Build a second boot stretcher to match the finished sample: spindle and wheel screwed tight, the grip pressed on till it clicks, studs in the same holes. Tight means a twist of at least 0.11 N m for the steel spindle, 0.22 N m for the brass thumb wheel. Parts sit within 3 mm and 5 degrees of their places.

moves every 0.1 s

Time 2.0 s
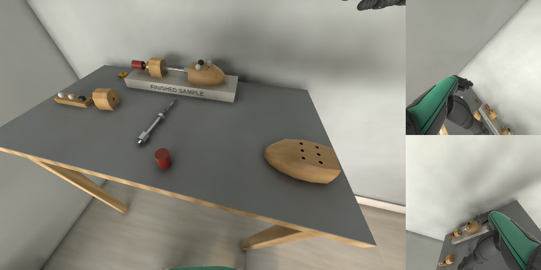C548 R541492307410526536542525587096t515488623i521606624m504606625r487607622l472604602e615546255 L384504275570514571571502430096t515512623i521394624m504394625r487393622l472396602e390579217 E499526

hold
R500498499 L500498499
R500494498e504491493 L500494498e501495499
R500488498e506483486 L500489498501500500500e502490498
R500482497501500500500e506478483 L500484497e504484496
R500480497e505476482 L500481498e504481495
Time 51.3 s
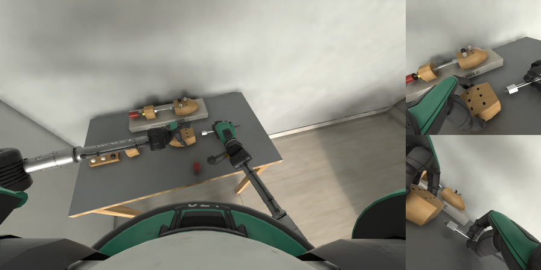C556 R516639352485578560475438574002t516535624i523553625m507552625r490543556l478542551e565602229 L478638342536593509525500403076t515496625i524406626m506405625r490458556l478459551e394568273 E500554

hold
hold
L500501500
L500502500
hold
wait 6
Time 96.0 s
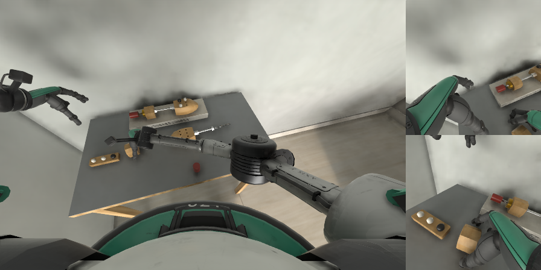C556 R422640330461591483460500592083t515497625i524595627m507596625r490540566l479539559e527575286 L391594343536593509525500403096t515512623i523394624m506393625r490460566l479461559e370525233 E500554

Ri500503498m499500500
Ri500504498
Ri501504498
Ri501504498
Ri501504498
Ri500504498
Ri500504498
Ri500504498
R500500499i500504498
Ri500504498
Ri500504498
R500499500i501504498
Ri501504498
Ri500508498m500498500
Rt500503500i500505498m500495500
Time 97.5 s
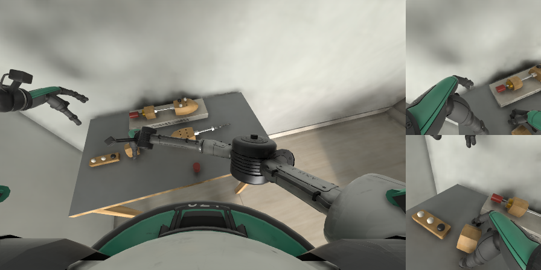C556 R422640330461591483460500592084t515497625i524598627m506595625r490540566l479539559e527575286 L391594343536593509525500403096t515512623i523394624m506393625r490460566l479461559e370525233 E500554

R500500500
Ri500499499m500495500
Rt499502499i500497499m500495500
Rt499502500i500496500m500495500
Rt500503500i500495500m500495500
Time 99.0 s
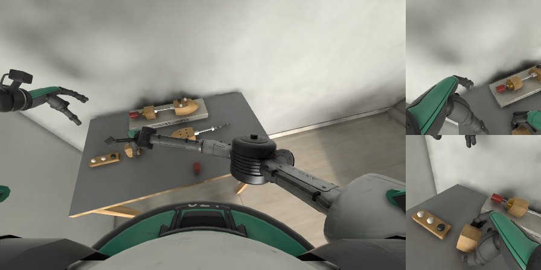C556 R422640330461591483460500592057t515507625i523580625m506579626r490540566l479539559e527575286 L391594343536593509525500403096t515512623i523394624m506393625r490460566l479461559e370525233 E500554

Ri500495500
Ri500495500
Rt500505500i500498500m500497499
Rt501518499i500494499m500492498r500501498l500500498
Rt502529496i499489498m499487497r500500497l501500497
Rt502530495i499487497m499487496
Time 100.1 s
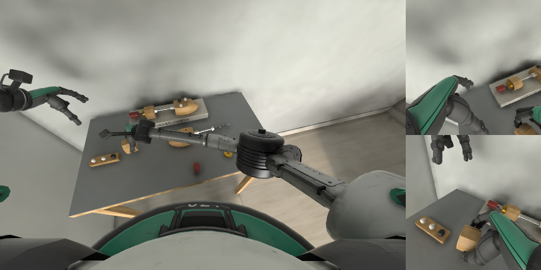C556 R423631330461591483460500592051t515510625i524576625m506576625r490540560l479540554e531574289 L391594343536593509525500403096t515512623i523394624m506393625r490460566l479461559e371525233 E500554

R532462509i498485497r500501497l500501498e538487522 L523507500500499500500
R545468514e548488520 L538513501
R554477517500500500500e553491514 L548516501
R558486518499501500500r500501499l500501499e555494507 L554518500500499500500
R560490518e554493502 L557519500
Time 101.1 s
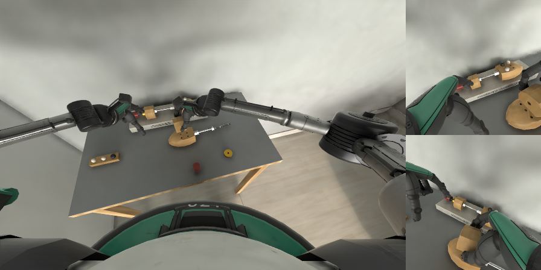C556 R480615347461591486464499593051t515510625i524576625m506576625r490542556l478541551e581564294 L443611342536593511529500404096t515512623i523394624m506393625r490460566l479461559e373541252 E500554

R560500519e540486486 L558519500500498501500e519531538
R560500518500501500500e536485485 L556518500e523532536
R560501518500502500500 L553518499500499500500e526532532
R560503518 L543520500e524527525
R559504519500501500500 L529523501
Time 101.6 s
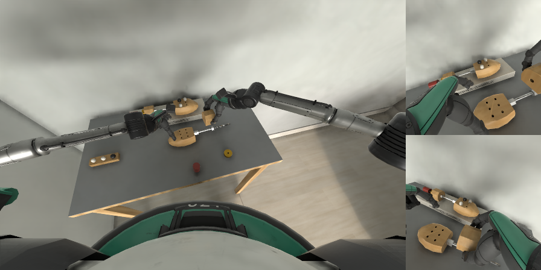C556 R511615356460591487467499594051t515510625i524576625m506576625r490542556l478541551e599557286 L469621342536593511531500405096t515512623i523394624m506393625r490460566l479461559e385557269 E500554

R559506519500501500500 L515519502
R558508518 L505510500
R557514517500501499500
R555520517500502499500
R548529515 L500499500
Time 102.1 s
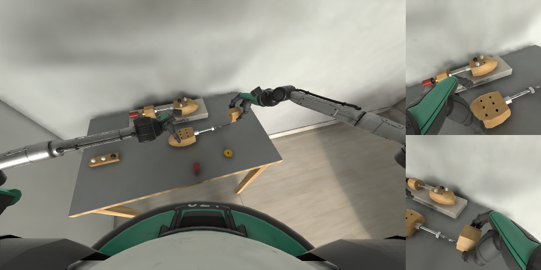C556 R541623366460591487469500595051t515510625i524576625m506576625r490542556l478541551e607555279 L472625342536593511531500405096t515512623i523394624m506393625r490460566l479461559e388561272 E500554

R538537512500501500500
R519538505
R497533499
R488521496e492507504
R491509497
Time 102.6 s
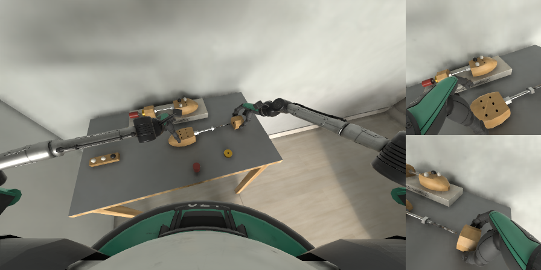C556 R545638367460591487469500595051t515510625i524576625m506576625r490542556l478541551e603563279 L472625342536593511531500405096t515512623i523394624m506393625r490460566l479461559e388561272 E500554

hold
hold
hold
hold
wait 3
L507509498
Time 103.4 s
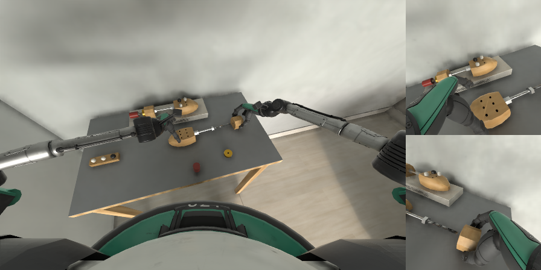C556 R545638367460591488470500595051t515510625i524576625m506576625r490542556l478541551e603563279 L472625342536593511531500405096t515512623i523394624m506393625r490460566l479461559e388561272 E500554

L513519497500501500500
L515526499500502500500
L512527502500502500500
L509523502
L506518501
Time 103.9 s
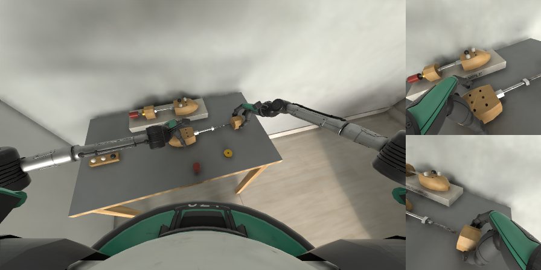C556 R545638367460591488470500595051t515510625i524576625m506576625r489542556l478541551e603563279 L478637342536593510529499404096t515512623i523394624m506393625r490460566l479461559e394568273 E500554

L503509500
hold
hold
hold
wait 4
Lt500494502i501506501m500502500
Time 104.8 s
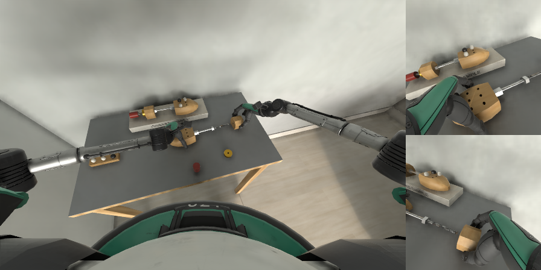C556 R545638367460591488470500595051t515510625i524576625m506576625r490542556l478541551e603563279 L479639343536593511529500404096t515512623i523394624m506393625r490460566l479461559e395569274 E500554

Lt500492502i501509501m500505500
Li500508501m500505500
Li500506500m500505500
Lt500498500i500506500m500505500
Lt500503500i500505500m500505500
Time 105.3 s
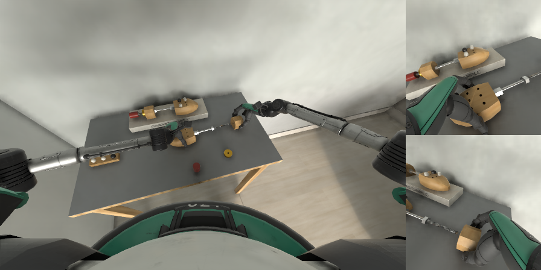C556 R545638367460591488470500595051t515510625i524576625m506576625r490542556l478541551e603563279 L479639343536593511529500404087t515505624i524405625m506401625r490460566l479461559e395569274 E500554

Li500500501m500505500
Li500499500m500505500
Lm500501500
Lt500486503i499509501m500507500r500500499l500500499
Lt501467503i499518501m500516499r500500497l500500497
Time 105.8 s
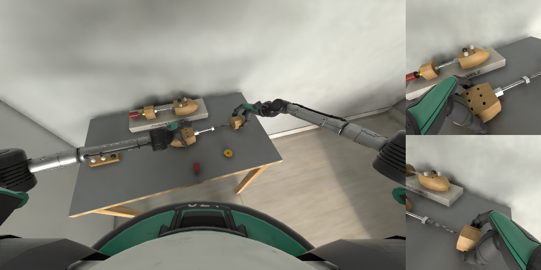C556 R545638367460591488470500595051t515510625i524576625m506576625r490542556l478541551e603563279 L479639343536593511529500404081t515502626i524407626m506406625r490460565l479461559e395569274 E500554

Lt502452499i498525500m500523498
Lr500500497
Lt501458497i498524499m499522497r500500497l501499498
Lm499523497l501499498
Li499525499r500500497l501499498
Lr500499497l500500498
L500501500
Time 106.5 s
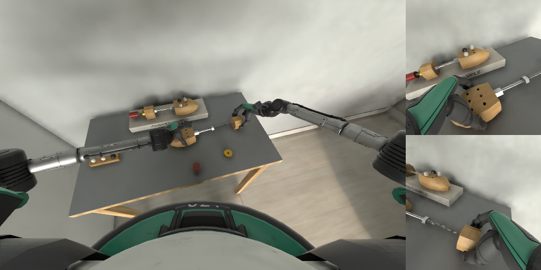C556 R545638367460591488470500595051t515510625i524576625m506576625r490542556l478541551e603563279 L479639343536593511529500404077t515499626i524408626m506407625r490460559l479460554e395569274 E500554

L500502500m500522497r500499498l500500498
L500503500
hold
R500500500 Li498524499r500499498l500499499
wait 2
R499502502498500502500 Lr499498499l500499499
R497504504497500503500
R496505505496501504500
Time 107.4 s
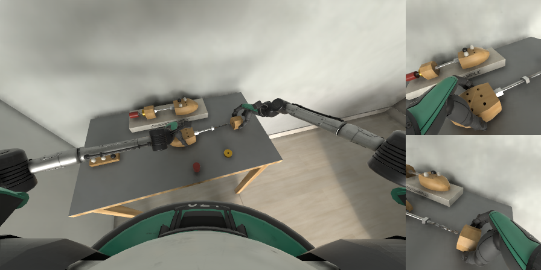C556 R544639367458590486469501595051t515510625i524576625m506576625r490542556l478541551e601564280 L479639343536593511529500404077t515500626i524408626m506407625r490457556l478458551e395569274 E500554

R497504505497501503500
R498503502498500502500
hold
R499503500
hold
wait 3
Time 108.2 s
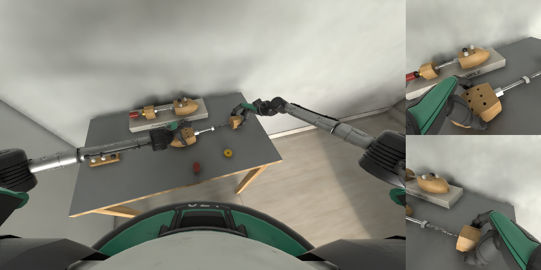C556 R543640369455588484470502595051t515509624i524575625m506575625r489542556l478541551e599565281 L479639343536593511529500404077t515499626i524408626m506407625r490457555l478458551e395569274 E500554

R498502498498500500500
R496502497498501501500
R495502497
R495502497499500500500
R494502497
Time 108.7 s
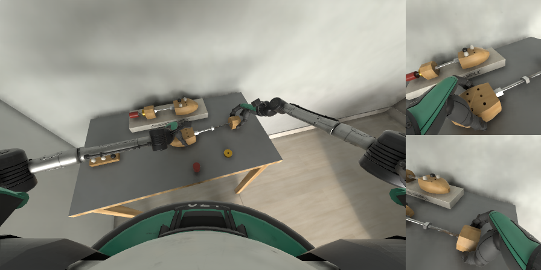C556 R542639368454587483471504596051t515509624i524575625m506575625r490542556l478541551e599565281 L479639343536593511529500404077t515500626i524408626m506407625r490457555l478458551e395569274 E500554

R494502497
R495502497
R494502497
hold
R497502499
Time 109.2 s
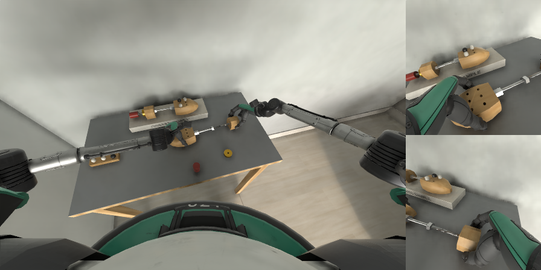C556 R540640367454587483471504596051t514509624i524575625m506575625r490542556l478541551e599565281 L479639343536593511529500404077t515500626i524408626m506407625r490457555l478458551e395569274 E500554

hold
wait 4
R491502497
R484502494
R476501492
R473501491
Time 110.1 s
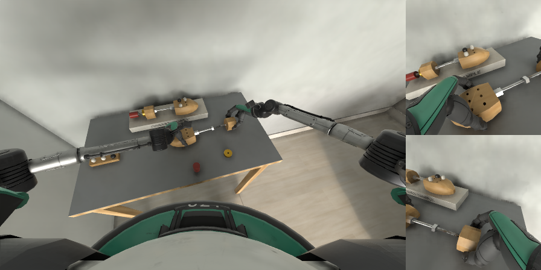C556 R535640365454587483471504596051t514509624i524575625m506575625r490542556l478541551e599565282 L479639343536593511529500404077t515500626i524408626m506407625r490457555l478458551e395569274 E500554

R470501490t504532494i498485497m500486496r500501500 Lt500458497
R472501491e495497507
R476501492e496496507
R481500494 Le501498503
R486500496
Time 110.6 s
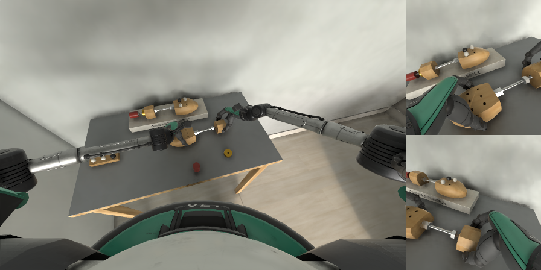C556 R523639362454587483471504596051t515509624i523575625m507575625r490543556l478541551e597564284 L479639343536593511529500404077t515500626i524408626m506407625r490457555l478458551e395569274 E500554

R490500497
R493500498
R494500499
hold
Rt506532494 L501503500500501500500
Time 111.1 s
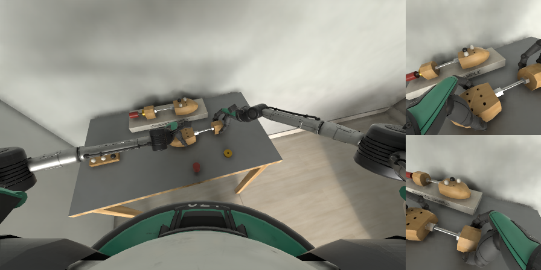C556 R519640360454587482471504596051t513509624i523575625m507575625r490543556l478541551e596564285 L478639343536593511529500404077t515500626i523408626m506407625r490457555l478458551e395569274 E500554

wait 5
R498500500t503516499i499493499m500493498
R499500500t499500500i500499500m500499500
Rt500499500i500501500m500501500
R500500500t500499500i500502500m500502500
Rt501499500i500503500m500502500 Lt499458497
Rt501498500i500503500m500503500
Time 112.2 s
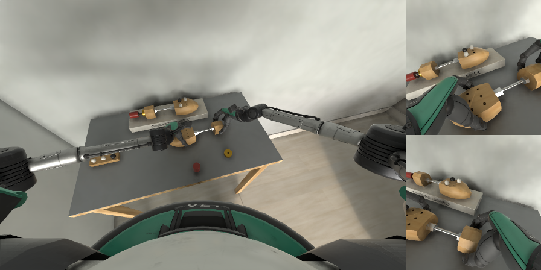C556 R519639360454587482471504595056t513506624i523577625m507578625r490543556l478541551e596564285 L479639343536593511529500404077t515500626i523408626m506407625r490457555l478458551e395569274 E500554

Rt502494500i500510500m500510500r500498503l501499503
Ri500512500m500512500r500497504
Rt501498500r500498506l501498506
Rt500501500
R501498501t500504500i500497500m500496500r500500506l500499505
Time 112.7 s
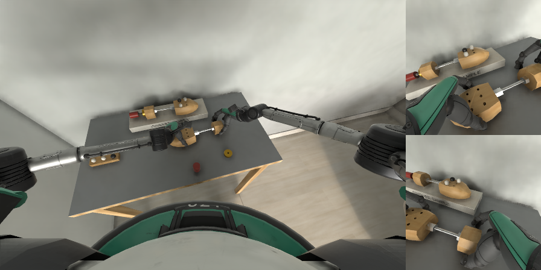C556 R519639360454587482471504596073t515502624i523590625m507590625r490540562l479539556e596564285 L479639343536593511529500404077t515500626i523408626m506407625r490457555l478458551e395569274 E500554

R507486503501499499500t500506500i500496500
R513474504504498497500t500506500
R515469498512494492500t501510500i500496500m499496500r501500500
R513472487519490487500t500502500i500499500m499500500r501500500
R507483475522488484500
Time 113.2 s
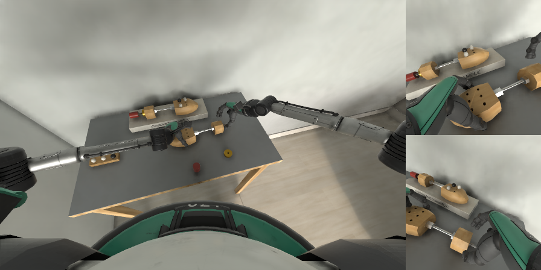C556 R525628359465594493463493593057t515511624i523584625m506584625r491540566l478539559e604557281 L479639343536593511529500404077t515500626i523408626m506407625r490457555l478458551e395569274 E500554

R501494467521487482500r499500500
R498499465520487481500r499500500
R499498467520487481500t500499500
R500498468519487480500
R500498468518487478500
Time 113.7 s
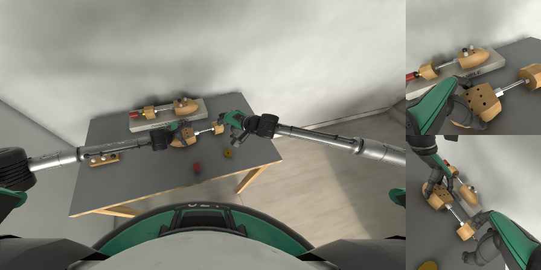C556 R527626343497597524438479576061t515509624i523585625m506585625r490540566l478539559e612559270 L479639343536593511529500404077t515500626i523408626m506407625r490457555l478458551e395569274 E500554

R501497467518488477500
R501497466517488477500
R501497465515489476500
R501499465514490475500e499506497
R501508472511492479500e495509500
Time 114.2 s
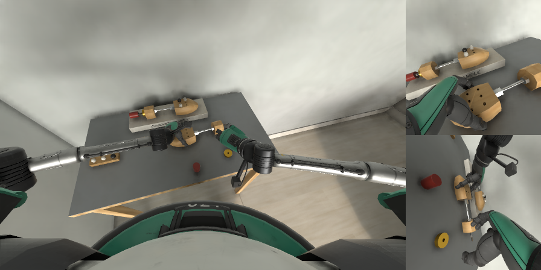C556 R528624327528580553418491556061t515508624i523585625m506585625r490540566l478539559e613562265 L479639343536593511529500404077t515500626i523408626m506407625r490457555l478458551e395569275 E500554

R500517482507495485500
R500515491503497492500
R500507497
hold
Lt498459497i499523499
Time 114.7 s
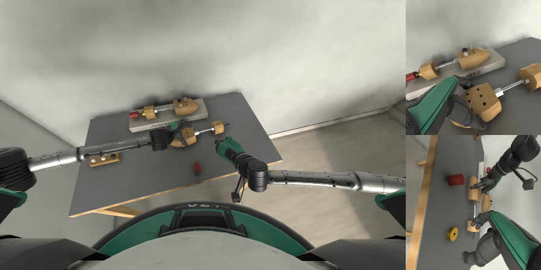C556 R529629322535572560414500551061t515508624i523585625m506585625r490540566l478539559e611565265 L479639343536593511529500404077t515500626i523408626m506407625r490457555l478458551e395569274 E500554

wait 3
Rt500499500i500501500m500499500
Rt500495501i498507501m500489498
Rt500488500i495514500m499467479
Rt500483499i494516499m500462461
Rt500485498i494513497m501473456
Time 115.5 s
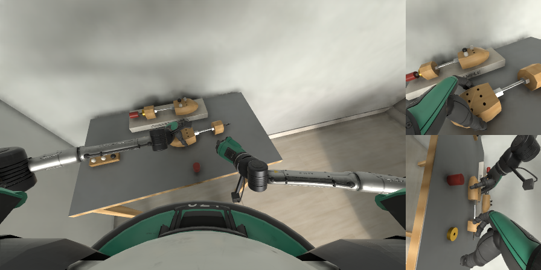C556 R529629322535572560414500551064t515497625i519599626m505553605r490540566l478539559e611565265 L479639343536593511529500404077t515500626i524409626m506407625r490457555l478458551e395569274 E500554

Rm501490471
Ri498502499
Rm500500496
hold
hold
hold
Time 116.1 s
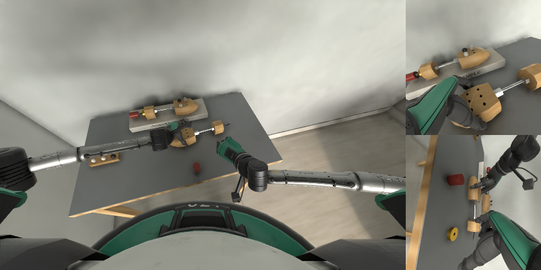C556 R529629322535572560414500551070t515488623i515604624m506544575r490540566l478539559e611565265 L479639343536593511529500404077t515500626i524409626m506407625r490457555l478458551e395569274 E500554

R499510505t500508501i500497501
R499522510t500513501i500491501
R499529508t500515501i500488501
R499529504t500513500i500491500
R499525500t500506500
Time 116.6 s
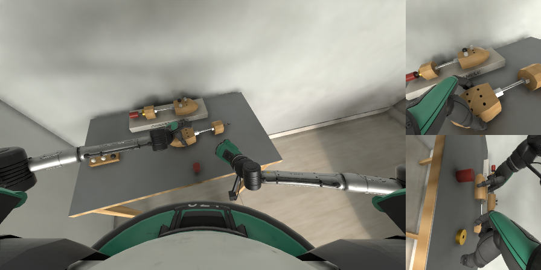C556 R528639324536572559414500551048t515504624i515591626m506544575r490540566l478539559e608569265 L479639343536593511529500404077t515500626i524409626m506407625r490457555l478458551e395569274 E500554

R500519500t500504500i500495499
R500510499t500512500i500493501m500500498r500500499
R500503500t500502500i500500499m500500499r500500501
Ri500501500
Rt502507500i501491500m500500499r500500499l501500499
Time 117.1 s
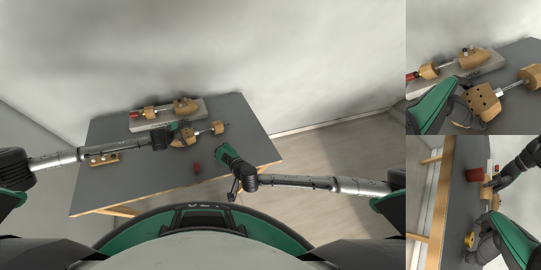C556 R528644324535572560414500551039t513512624i515587626m506544574r490540566l478539559e606572265 L479639343536593511529500404077t515500626i524409626m506407625r490457555l478458551e395569275 E500554

Rt503516499i501481499m500500497r500500497l501500497
Rt503515499
Rt502507499i501490499m500500497r500500497
Rt502509499i501493499m500500497r500500497l501501498
Rt501500500i500502500m500500497l501501498
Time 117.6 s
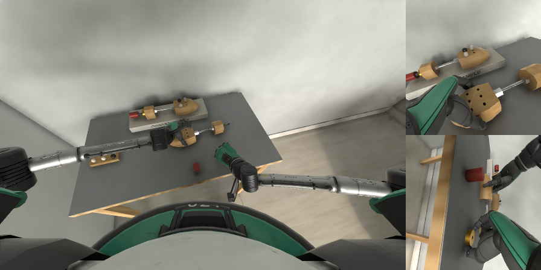C556 R528644324535572560414499551021t514522624i515573625m506544570r490540563l479539556e606572265 L479639343536593511529500404077t515500626i524409626m506407625r490457555l478458551e395569275 E500554

Rt501498501i500503501r500501498l500501498
Rt501499500i500501500m500500501r500501500l500500501
R501500501t502506499i501494499r500501501
R501499502t503515497i502486497m501500500r500501500l500500501
Rt503520495i502481495m500500497r500501498l500501498
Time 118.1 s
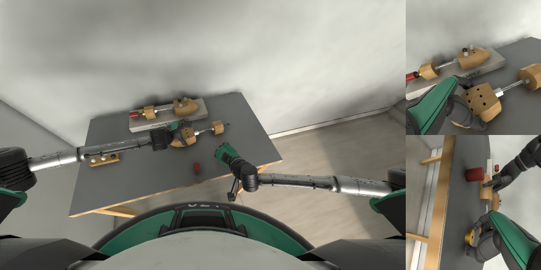C556 R528644325535572560414500551018t514525624i515572625m507544569r490541561l479540556e606571265 L479639343536593511529500404077t515500626i524409626m506407625r490457555l478458551e395569274 E500554

Rt502512498i501489498
R500499500t501508499i501493499m500500497r500500497
Rm500500497r500501497l500501498
hold
Rm500501498r500501498l500501498
hold
